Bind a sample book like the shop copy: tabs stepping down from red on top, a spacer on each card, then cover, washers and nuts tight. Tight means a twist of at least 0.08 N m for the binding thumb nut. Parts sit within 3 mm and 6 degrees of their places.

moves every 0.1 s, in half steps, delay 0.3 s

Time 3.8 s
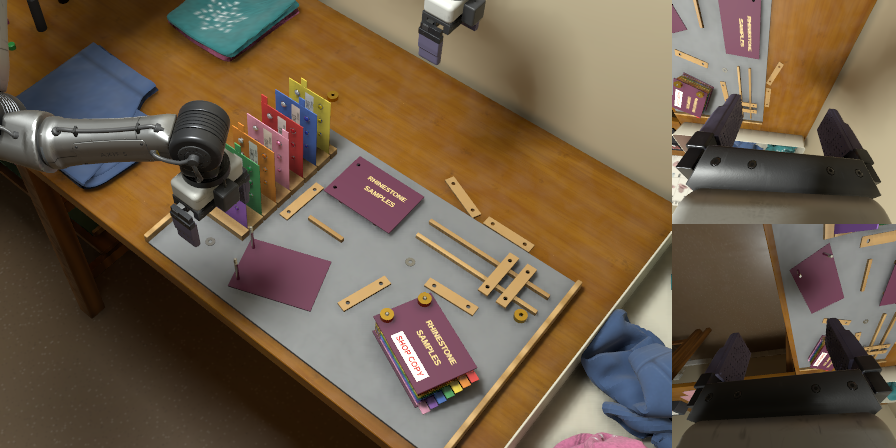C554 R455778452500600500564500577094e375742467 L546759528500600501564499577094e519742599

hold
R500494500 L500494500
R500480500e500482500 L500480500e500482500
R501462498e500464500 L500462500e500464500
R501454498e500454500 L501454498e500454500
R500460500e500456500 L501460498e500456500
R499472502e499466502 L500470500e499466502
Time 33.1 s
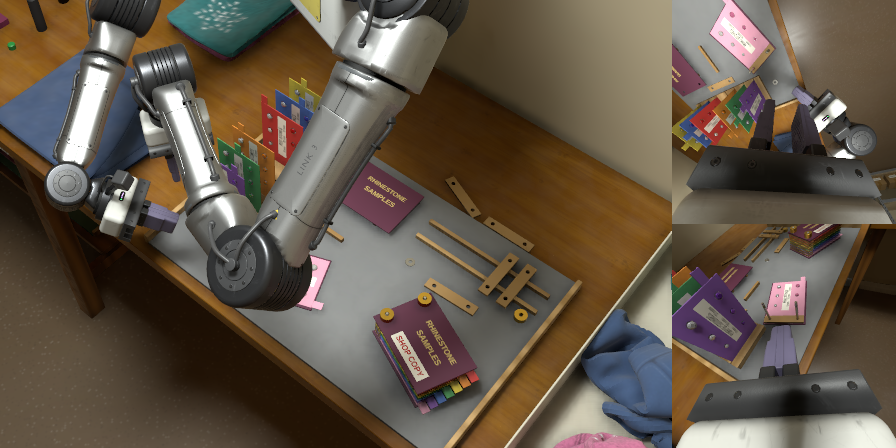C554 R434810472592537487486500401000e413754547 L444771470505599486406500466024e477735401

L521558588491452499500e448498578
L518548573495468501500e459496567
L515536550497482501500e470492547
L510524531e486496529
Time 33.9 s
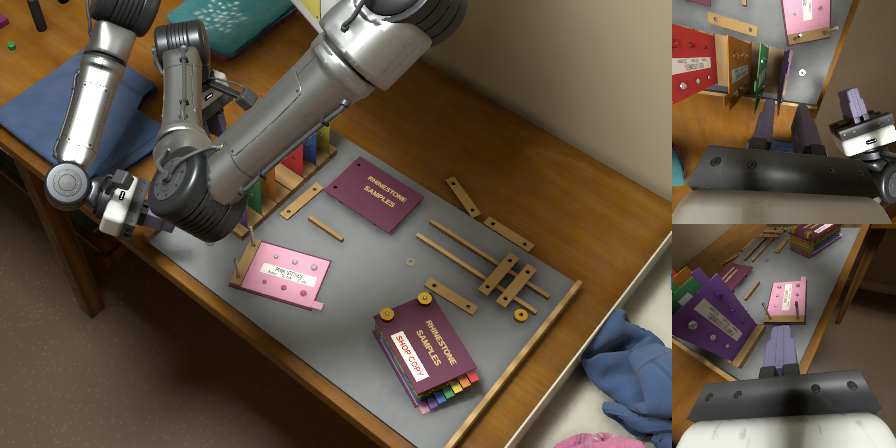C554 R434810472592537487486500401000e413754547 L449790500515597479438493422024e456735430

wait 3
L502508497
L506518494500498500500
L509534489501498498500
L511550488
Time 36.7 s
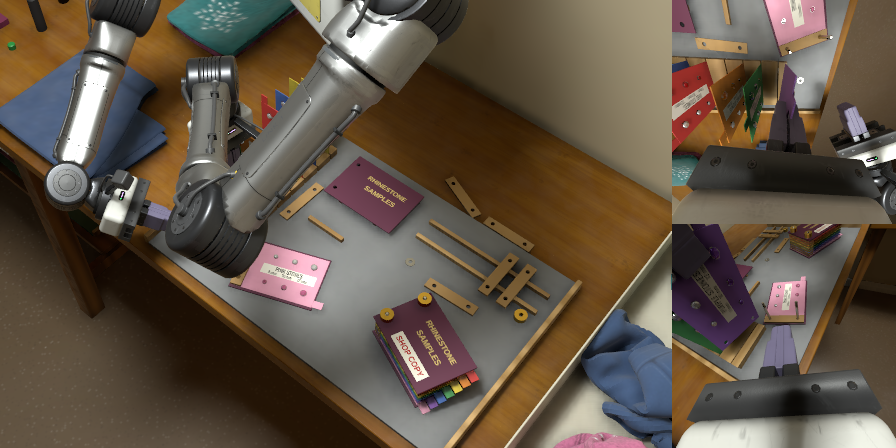C554 R434810472592538487486500401000e413754547 L457795489501600490425495434001e463734416

L538504455529534549500
L540508454526528554500e658506418
L543512453516520560500e702524439
L547516451505510563500e719528469
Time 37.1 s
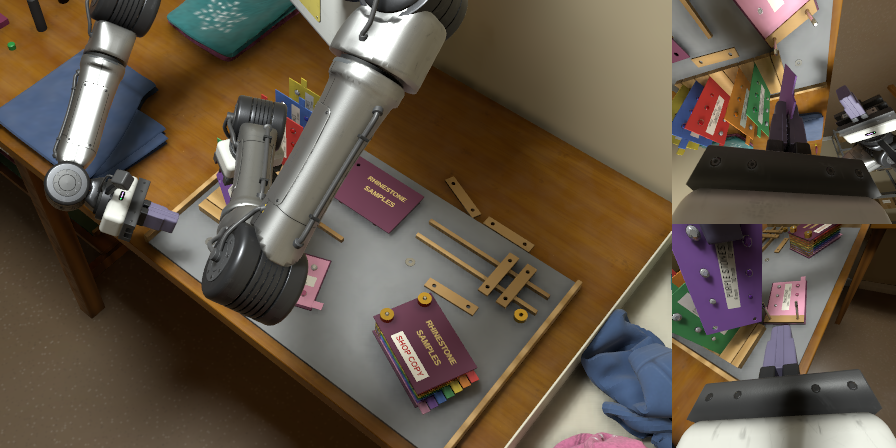C554 R434810472592538487486500401000e413754547 L463794479473595517411482458001e477728395

L544520456494504559500e693522498
L541524461486500556500e662520520
L540528467477498556500
L541532473470496556500
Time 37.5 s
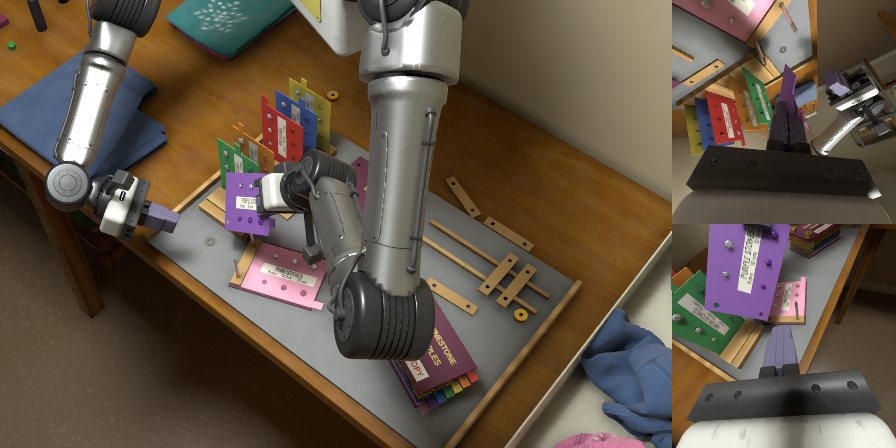C554 R434810472592538487486500401000e413754547 L472797470440573531421449466001e514731383

L538532478465494556500
L534532485459494555500e527540546
L531536490460496549500e510544547
L527540497466498538500e501544547
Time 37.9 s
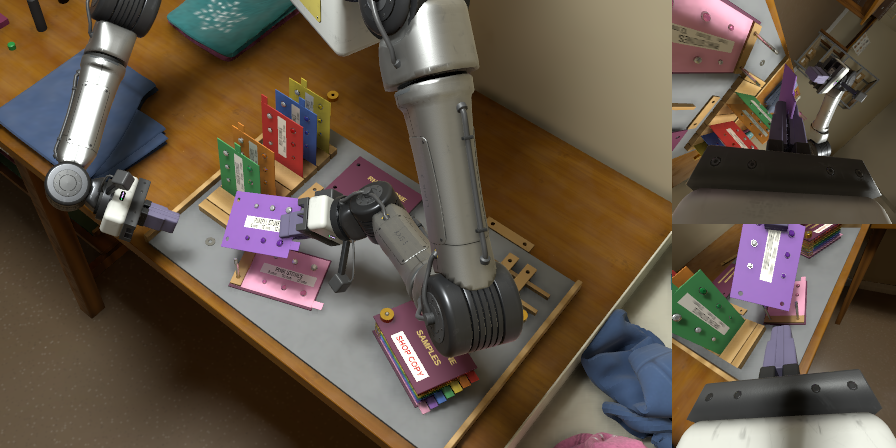C554 R434810472592537487486500401000e413754547 L480803463415548519448417479001e541736388

L521538500474498524500
L509532501487498511500
L500522500
L498510499499500502500
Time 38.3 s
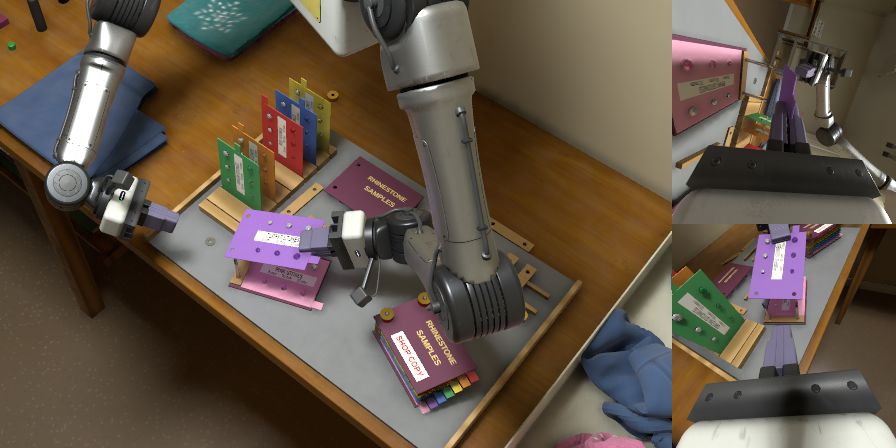C554 R434810472592538487486500401000e413754547 L487811461403522508478402502001e545744397

hold
hold
hold
hold
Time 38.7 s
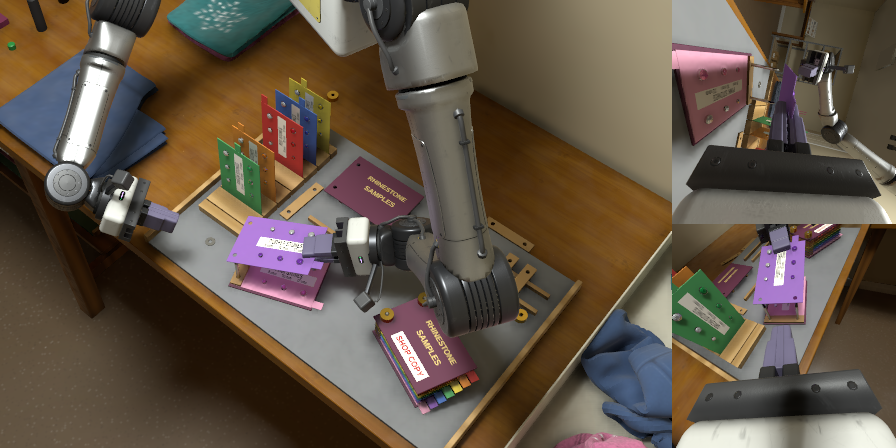C554 R434810472592538487486500401000e413755547 L487814461402519507482402506001e544748401

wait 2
L501504498
L501508498501500498500
L498512499
L498516499
L498522499498500496500
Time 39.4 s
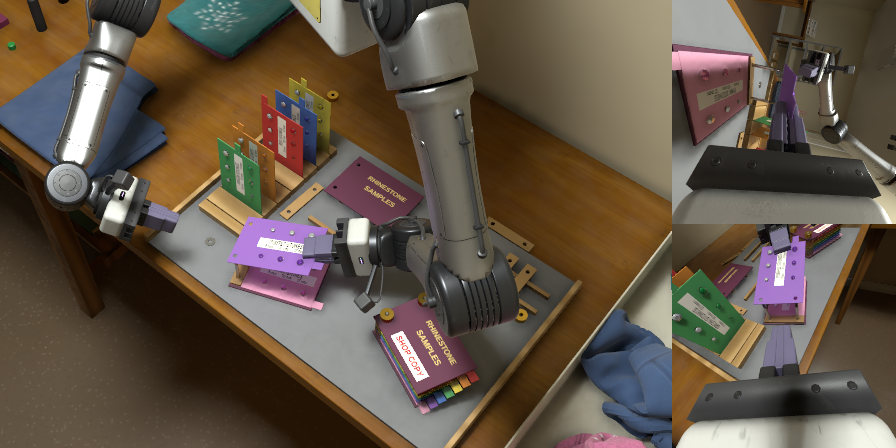C554 R434810472592538487486500401000e413755547 L488815461402519507481402506001e544748401

L497526501496500491500
L494528503494500483500
L494530503494500478500
L495524501495500481500
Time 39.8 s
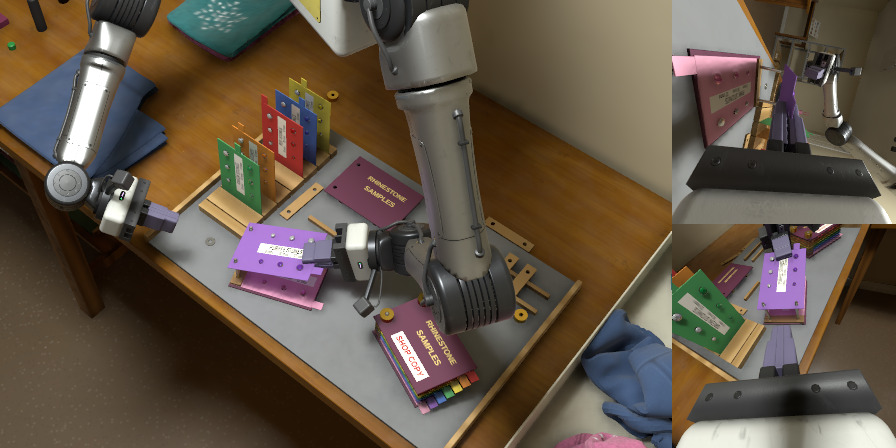C554 R434810472592538487486500401000e413755547 L487819461403522507479403507001e543749403

L497514501495500488500
L497506501
hold
L500500500
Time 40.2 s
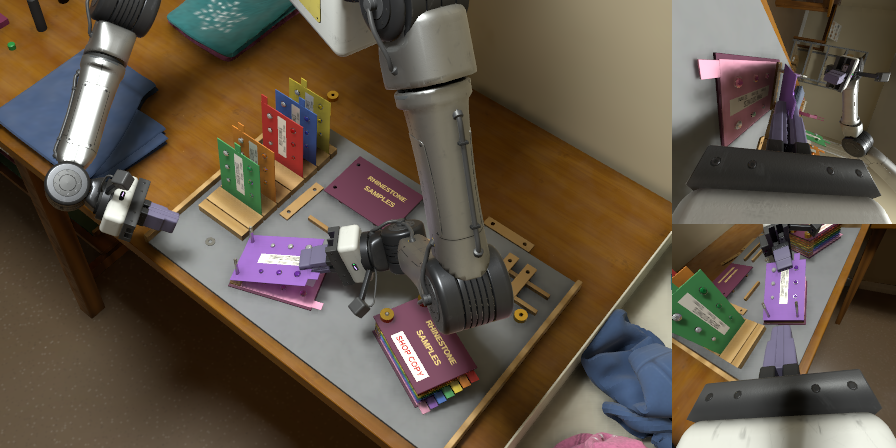C554 R434810472592538487486500401000e413755547 L486824461406535506466407511001e543750403

hold
L500500500500500500540
L500500500500500500540
L500500500500500500540
L500500500500500500540
L500500500500500500540
L500500500500500500540
L500500500500500500538
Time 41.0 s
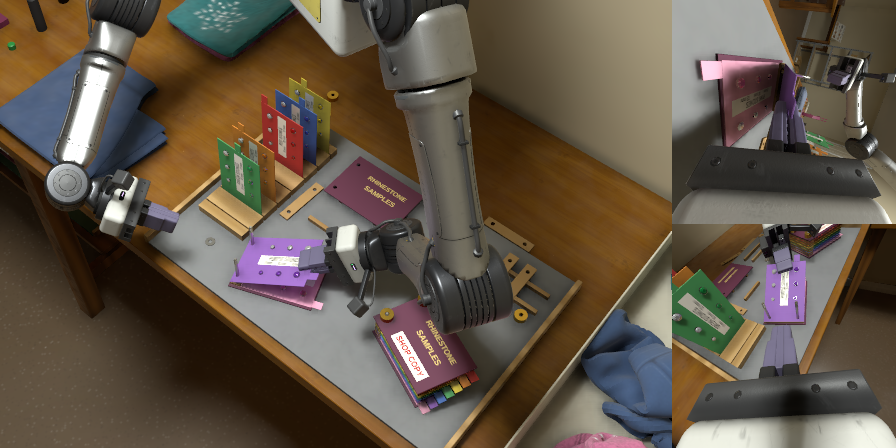C554 R434810472592538487486500401000e413755547 L486825461407536505465407511001e542750403

hold
hold
hold
hold
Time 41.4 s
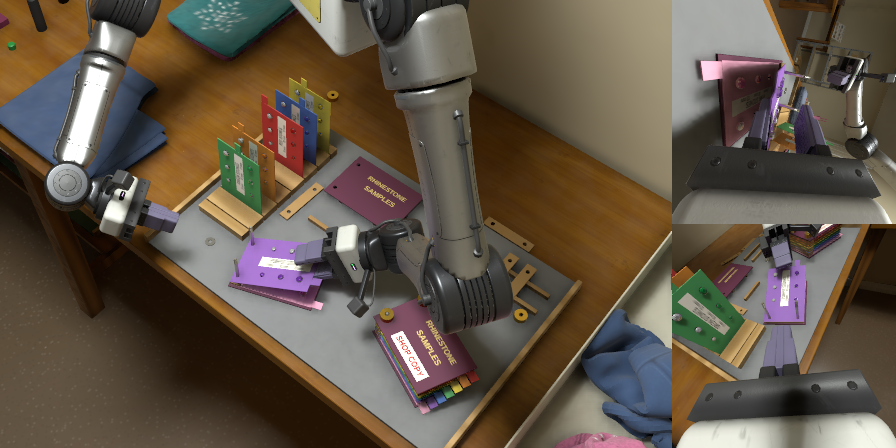C554 R434810472592538487486500401000e413755547 L486825461407536505465407511036e542750403

hold
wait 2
L519494499502498497500
L539486497504494493500
L560480496506490490500e531480486
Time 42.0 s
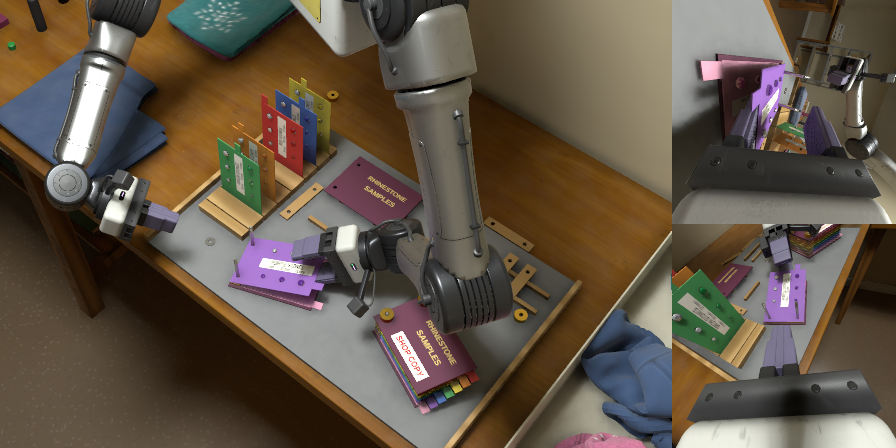C554 R434810472592538487486500401000e413755547 L486825461407536505465407511056e542750403

L574476496508486486500e539474485
L587472502512478475500e552470491
L598474506519470463480e560468493
L603478509523462456500e558470496
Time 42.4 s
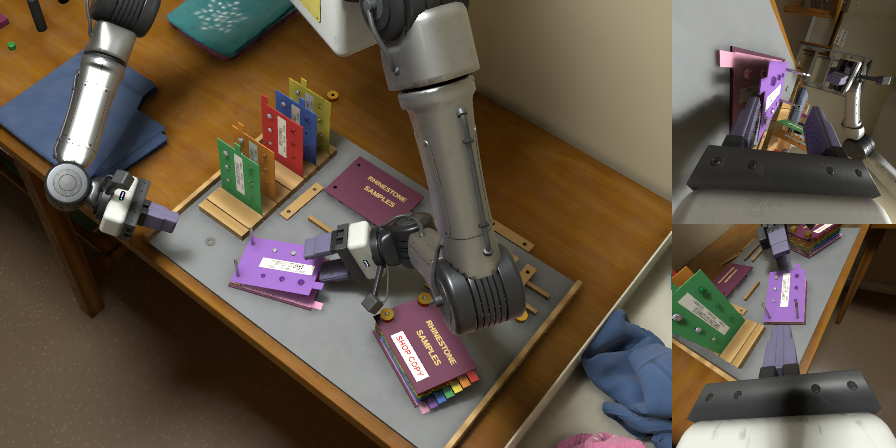C554 R434810472592537487486500401000e413755547 L493822461408540502460409507056e547747402

L604480512525458452500e551472500
L600486514526458451500e545476503
L598494515526458451500e537480503
L595502507525458450500e529478498
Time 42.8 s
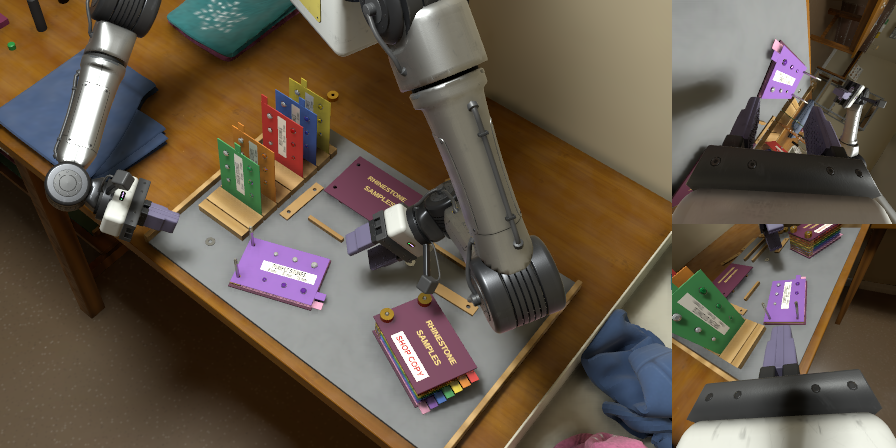C554 R434810472592537487486500401000e413754547 L513817462422562491440421486056e558741400

L594510497525458450500e522474490
L584522479526458451500e510470478
L571530465525458452500
L552536454522464457500
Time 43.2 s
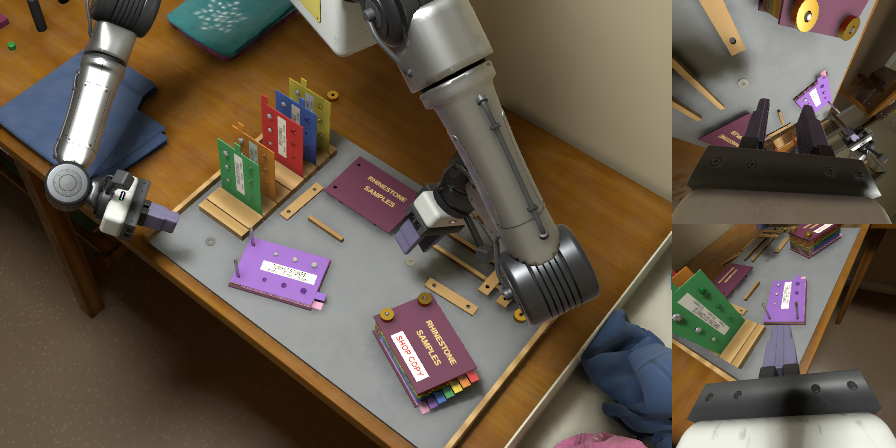C554 R434810472592538487486500401000e413755547 L535815465454587486426453452036e566736400

L538540450518470464500
L523534456510482478500
L513524466505492491500
L507512483502498497500
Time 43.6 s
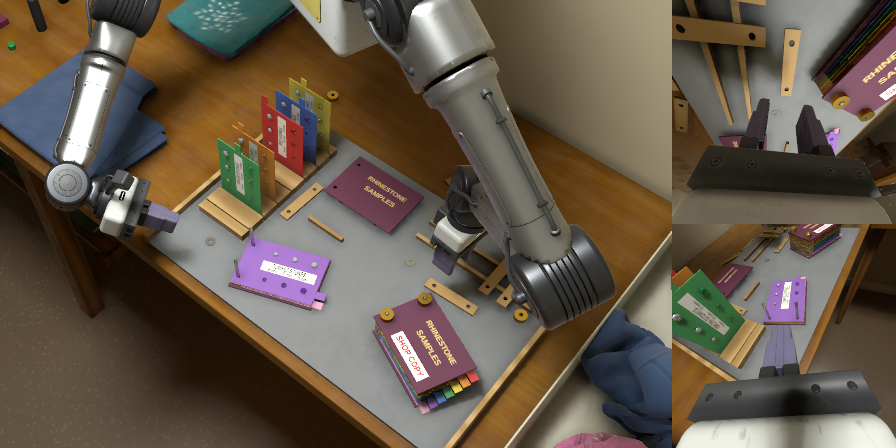C554 R434810472592538487486500401000e413755547 L550821459489599494434489425036e568729395

hold
hold
hold
hold
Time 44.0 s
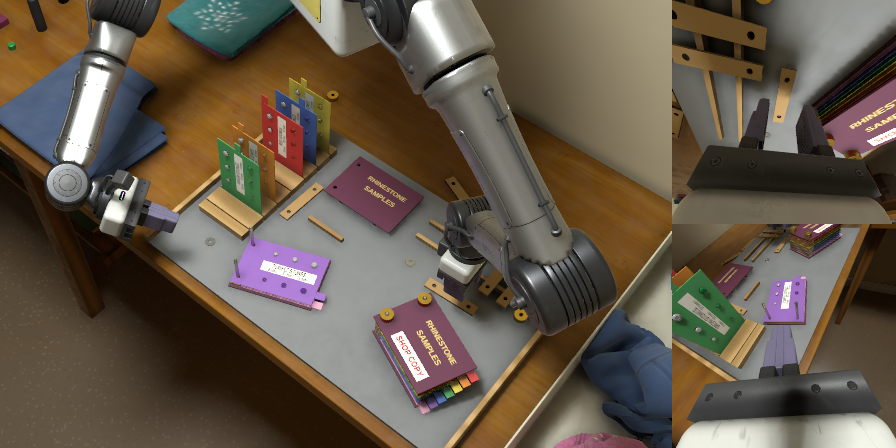C554 R434810472592537487486500401000e413755547 L554826452500600499441499419036e566726391

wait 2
L501508498
L501520498
L501542498
L500556500
L500552500
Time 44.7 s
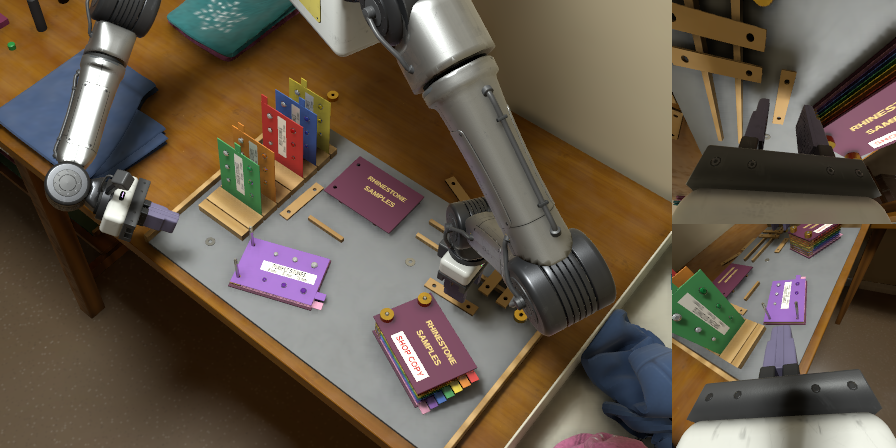C554 R434810472592538487486500401000e413755547 L554827451500600499440499420036e566726392

L500536500
L501518498
L501506498
hold
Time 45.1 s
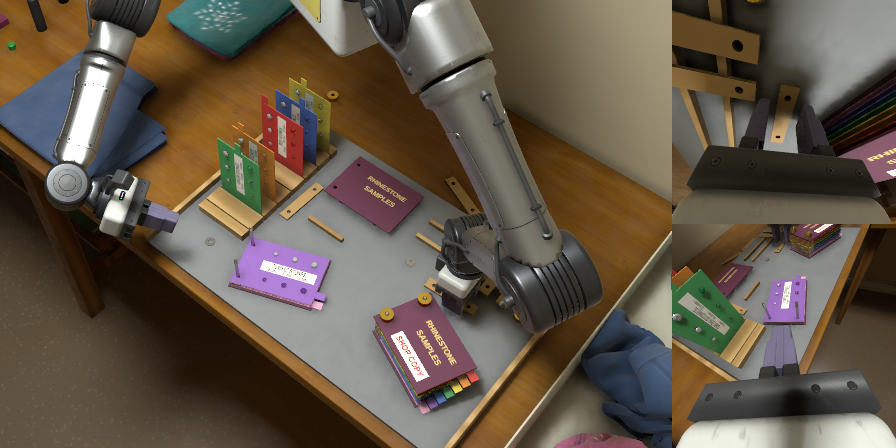C554 R434810472592538487486500401000e413755547 L554837452500600499441499420036e565732395

L499500502500502500464
hold
L500500500500500500500
hold
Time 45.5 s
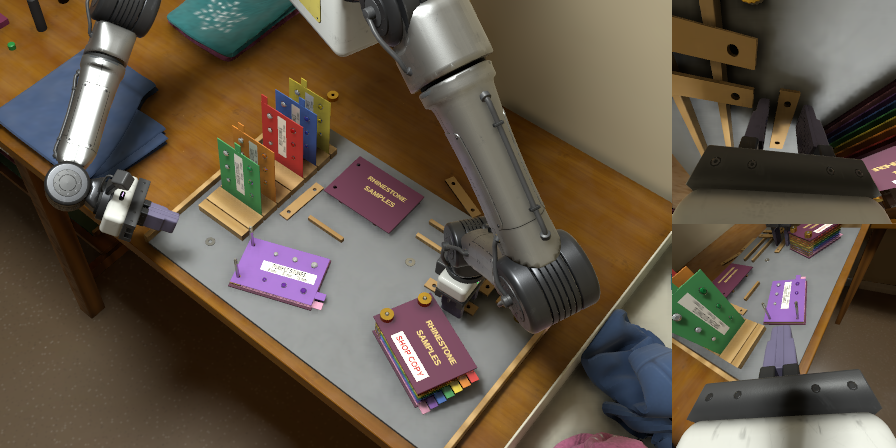C554 R434810472592538487486500401000e413755547 L554839451500600499440499420036e564733396

hold
hold
hold
hold
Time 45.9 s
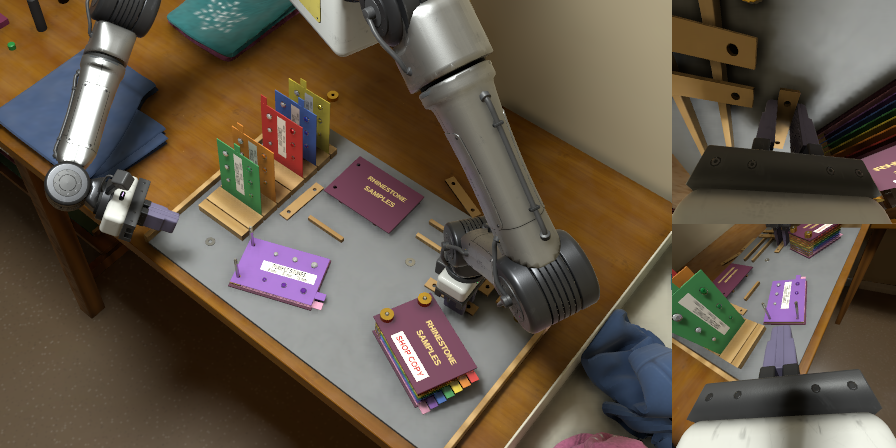C554 R434810472592538487486500401000e413755547 L554839451500600499440499420019e564733396

L500480500e497488489
L496454500
L477424503
L457406510
L429410519500508500500
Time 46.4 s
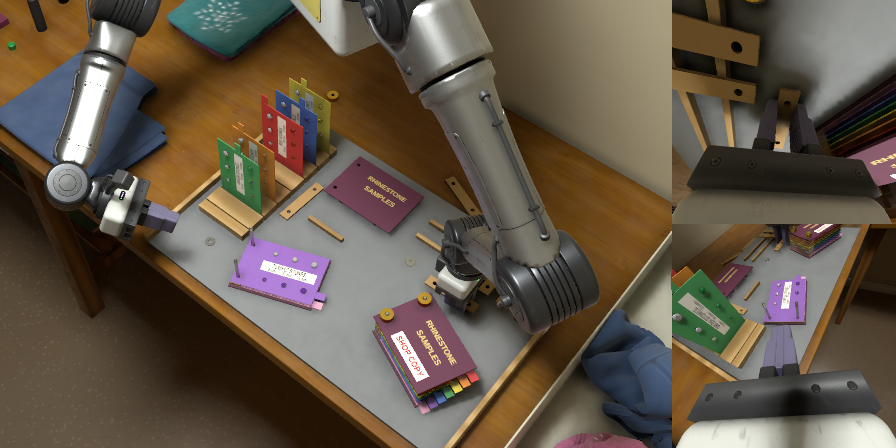C554 R434810472592538487486500401000e413754547 L554836452500600499440499420019e564733395

L407430525500518500500
L386452529500538500500e442534492
L376468527500554500500e417548496
L368478525500562500500e401552500
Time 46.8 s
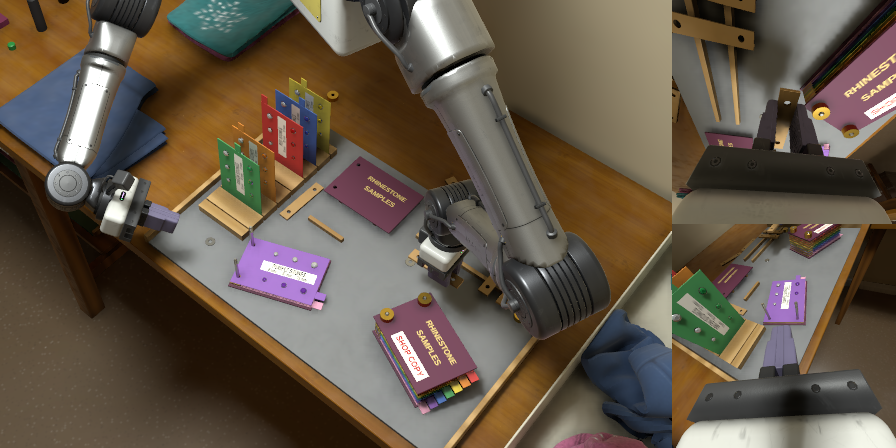C554 R434810472592537487486500401000e413754547 L543818454500600499437499422019e564726390

L365486526500564500500e387550504
L366494524500566500500e378544508
L368500521500566500500e371534511
L368506521502564501500e367524513
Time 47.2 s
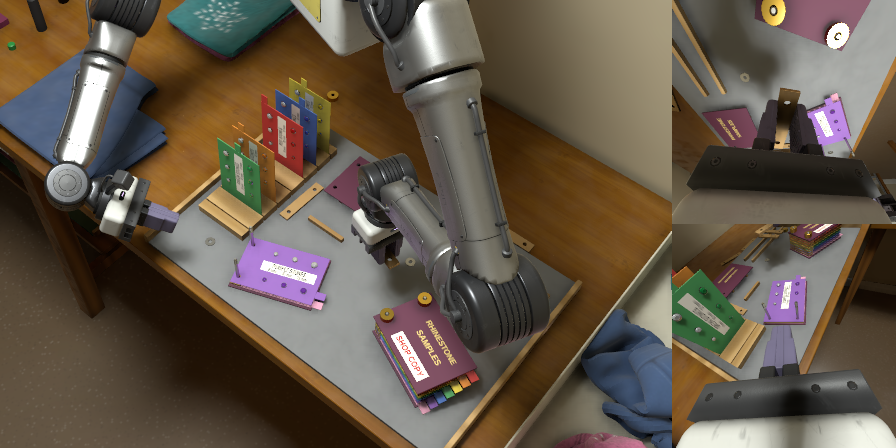C554 R434810472592537487486500401000e413754547 L517811459500600499412500452019e549734389

L368510521502564501500e365512517
L367512518500560500500
L373514512500552500500
L392520507500534500500
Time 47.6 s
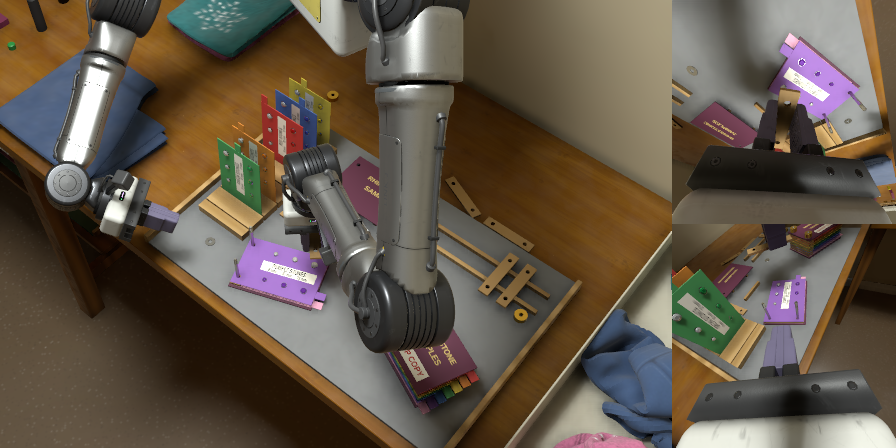C554 R434810472592537487486500401000e413754547 L489812464499600500400499498019e521742391

L419526504500516500500
L455530502
L482528499
L498518499
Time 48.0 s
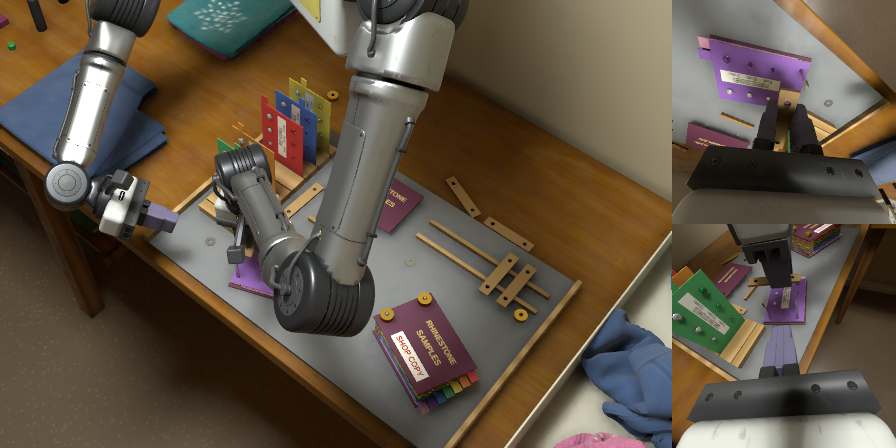C554 R434810472592538487486500401000e413754547 L464816466500600500405500530019e497742396

hold
hold
hold
hold
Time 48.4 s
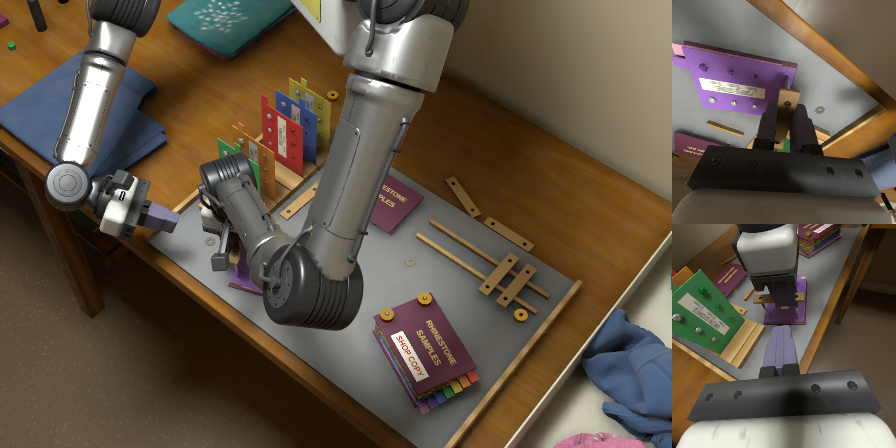C554 R434810472592537487486500401000e413754547 L460820466500600500405500531019e493743399

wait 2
L500504500
L499506502
L498510503
L496512502
L499514502
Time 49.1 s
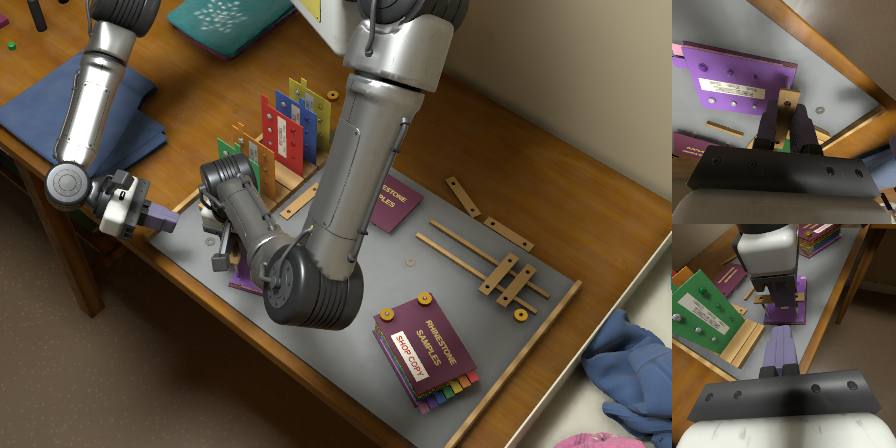C554 R434810472592538487486500401000e413754547 L460821466500600500405500531019e494743399

L502514501
hold
L501506503
hold
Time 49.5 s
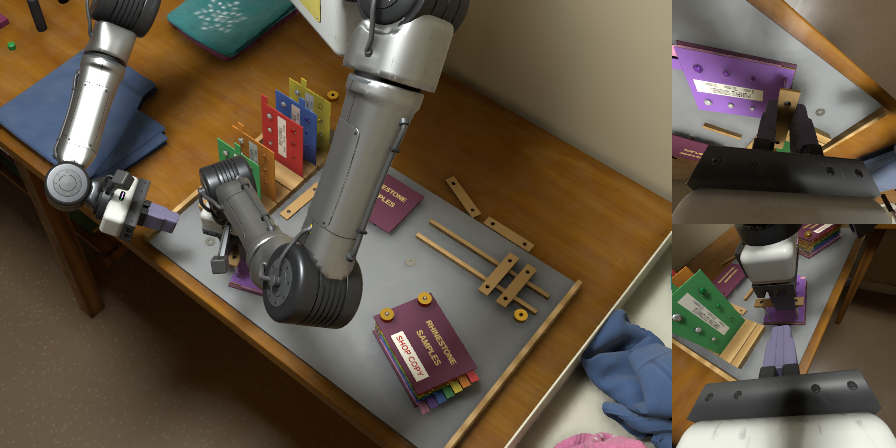C554 R434810472592538487486500401000e413754547 L459823467500600500405500531019e493744401

hold
L500514500
L500530500
L500544500
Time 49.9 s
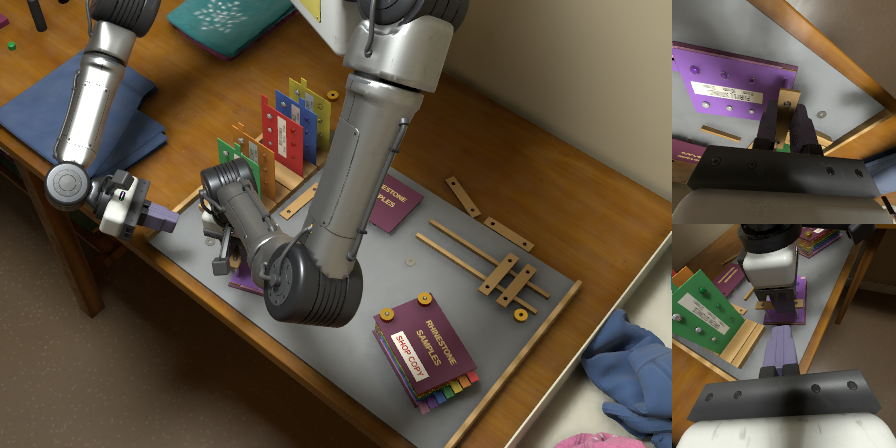C554 R434810472592538487486500401000e413754547 L459824467500600500405500531019e493745401

L500548500
L500540500
L500524500
L500510500
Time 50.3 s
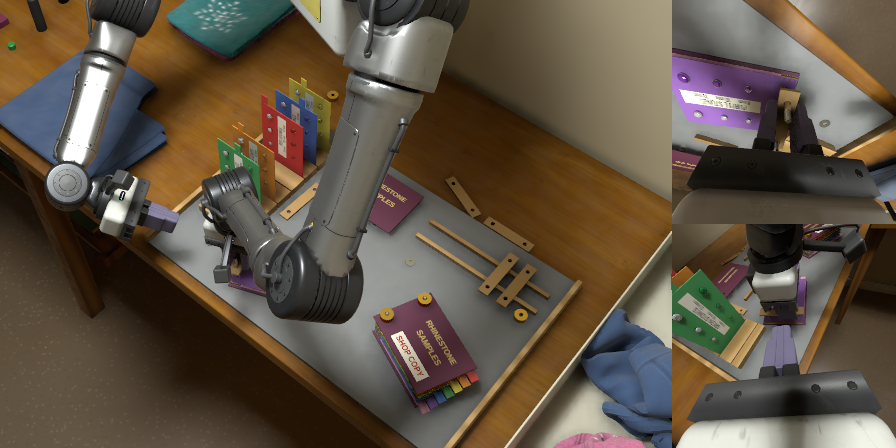C554 R434810472592538487486500401000e413754547 L459831467500600500405500531019e494746404

L500504500
hold
hold
hold
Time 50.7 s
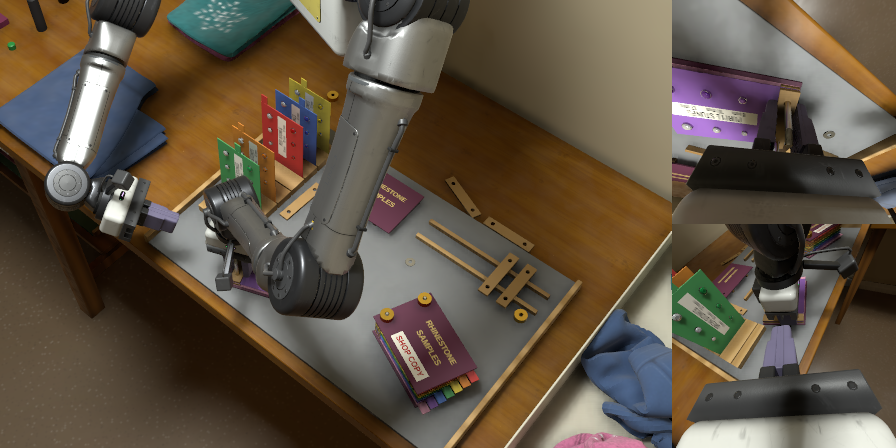C554 R434810472592538487486500401000e413754547 L459836467500600500405500531019e494748406

L500500500500500500515
L500500500500500500510
hold
hold
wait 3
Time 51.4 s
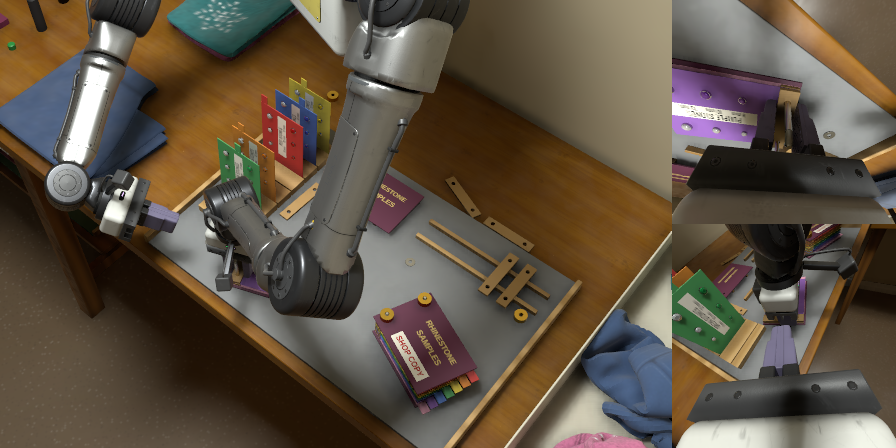C554 R434810472592538487486500401000e413754547 L459836467500600500405500531026e494748406

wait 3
R500502500e502488492 Le494490506
Re506478485 L500502500e496482511
Re509472480 Le497478517
Re511470476 Le501478519
Re514464471 Le500476521
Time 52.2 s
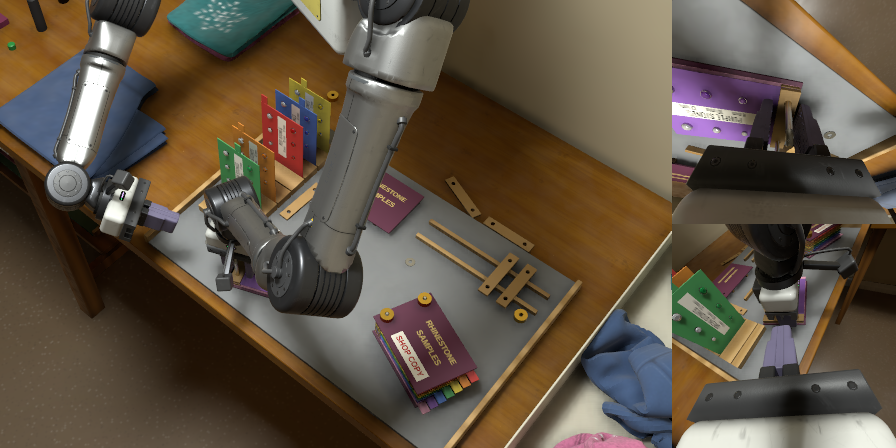C554 R434810472592537487486500401000e413754546 L460836467500600500405500531029e494748406

Re515462467 Le500474523
Re515460462 Le499474525
Re516458461 Le499474525
R500500500e515460458 L500500500e500476523
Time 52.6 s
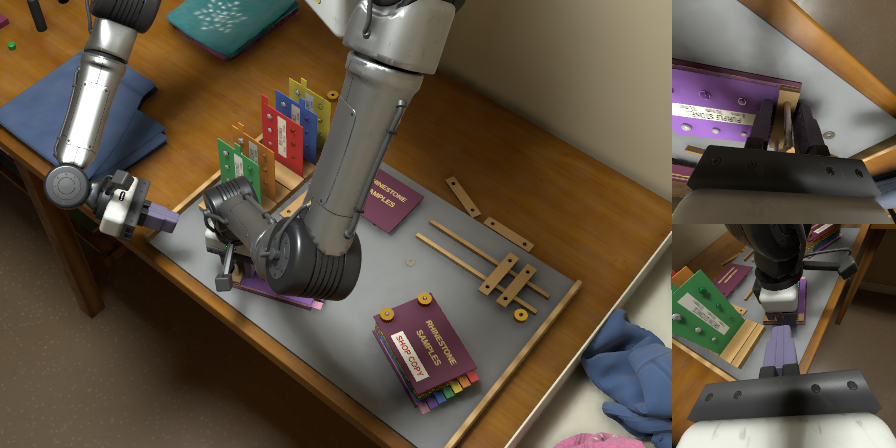C554 R434810472592537487486500401000e415747541 L459836467500600500405500531029e493743410

Re515464458 Le500480521
R500498500e512470463 Le500484516
Re509478473 L500498500
hold
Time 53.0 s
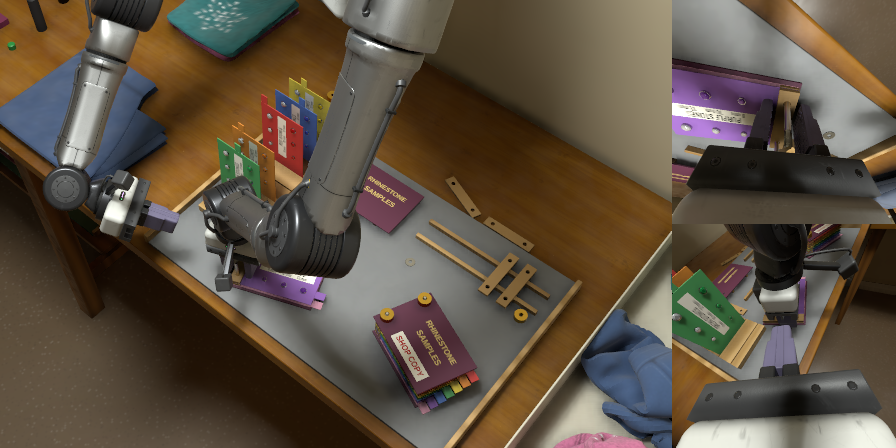C554 R434810472592537487486500401000e419738532 L459836467500600500405500531029e493737415

hold
hold
hold
hold
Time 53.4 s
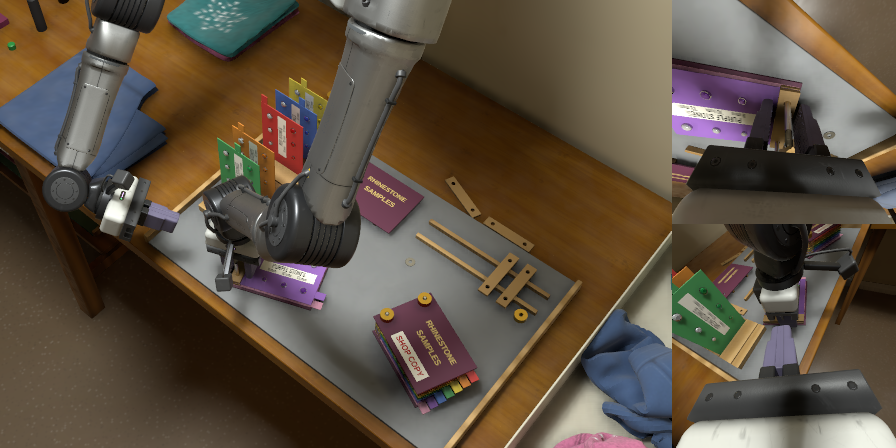C554 R434810472592537487486500401000e421734526 L459836467500600500405500531029e493735417

R501500498500502500500 L501500498500502500500 B500498502
R504500498 L505500496 B501496504
R505500499500502500500 L506500497500502500500 B502494506
R507500495500504500500 L507500492500504500500 B503492509
R511500497500506500500 L508500493500504500500 B504489511
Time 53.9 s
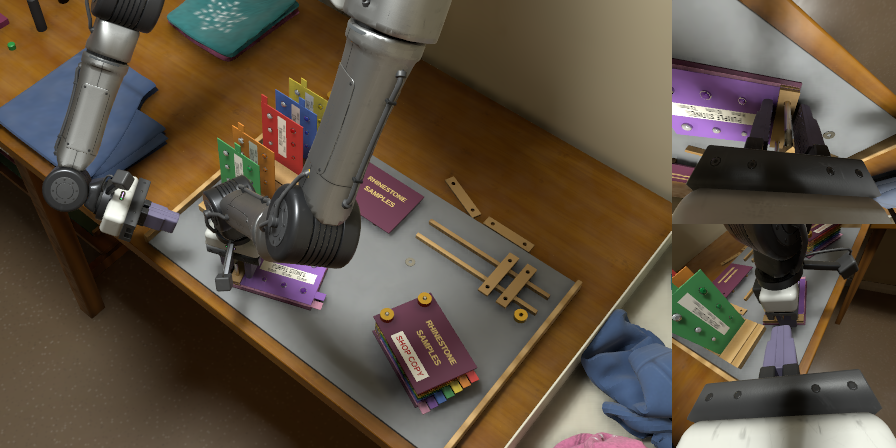C554 R434810472592538487486499401000e420734527 L459836467500600500405500531029e493735417

R512500495 L509500492500504500500 B504488512
R509498496500506500500 L510500490500506500500 B504486514
R514498492500506500500 L513500485500506500500 B504486515
R515500495500506500500 L514500487500506500500 B504485516
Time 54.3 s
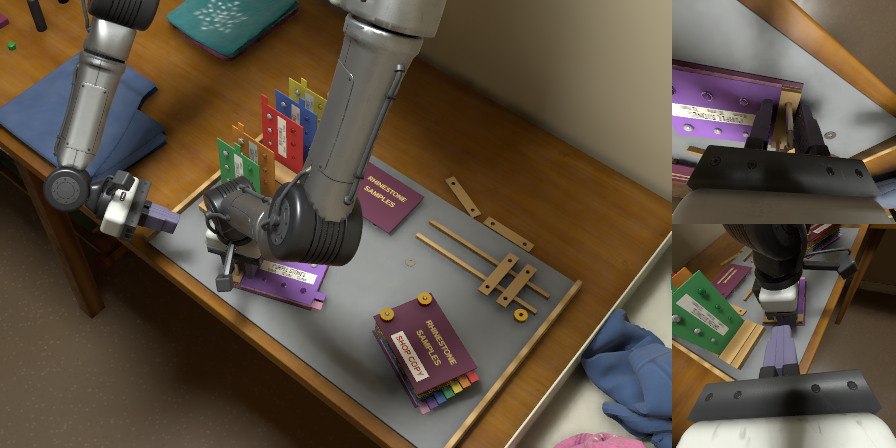C554 R434810472592537486486499401000e418735530 L460836467500600500405500531029e494735418

R514500492500506500500 L511500488500506500500 B504485515
R511500493500506500500 L511500488500506500500 B504485515
R509500492500506500500 L510500487500506500500 B504486514
R511500493500506500500 L511500488500506500500 B503487514
